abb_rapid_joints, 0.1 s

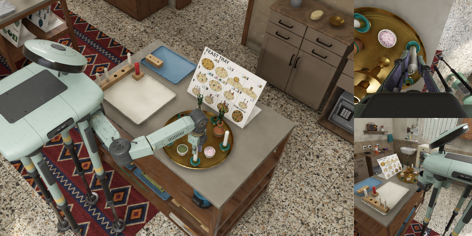R joints 110 101 -81 89 -79 99 -117, 465 -491 929, 0 0 -100, -99 -15 0, 18. Torso joints 620. Base. Camera -315 -1086 2377, 46 43 -78, 69 -73 1
MoveAbsJ [109.7,100.5,-80.6,89.2,-79.4,99.3,-117.4], vmax, fine, tool0;
g_MoveTo 17.8;
Set_torso [619.6];
Set_base [0.0,0.0,0.0];

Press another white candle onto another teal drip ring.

MoveAbsJ [109.7,100.3,-80.8,89.3,-79.6,99.1,-117.3], vmax, fine, tool0;
g_MoveTo 9.9;
Set_base [0.0,-0.1,0.0];
